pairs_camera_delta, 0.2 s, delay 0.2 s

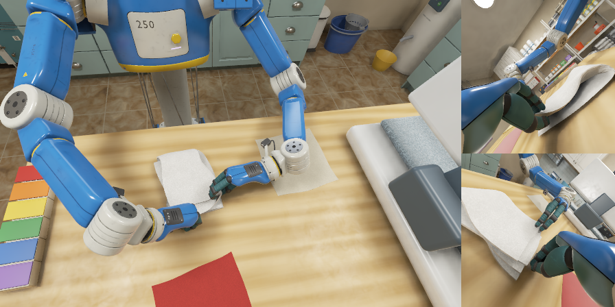R -116 179 598, -7 51 86, 93 -29 24, 0, tips 14 47 123, 20 53 125, 5 51 124. L -34 102 633, -64 60 49, 66 9 75, 15, tips 15 -30 125, 21 -59 126, 4 -62 125. Base. Camera 1532, 7 -52 -85

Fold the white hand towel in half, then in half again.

R: position x=+0 y=+0 z=+0 thumb thumb_x=+4 thumb_y=+23 thumb_z=-12 index index_x=-1 index_y=-18 index_z=-9 middle middle_x=+0 middle_y=-6 middle_z=-3 | L: position x=+2 y=+1 z=+2 grip=-15 thumb thumb_x=+0 thumb_y=-8 thumb_z=+0 index index_x=+0 index_y=+12 index_z=-2 middle middle_x=+0 middle_y=+8 middle_z=+0
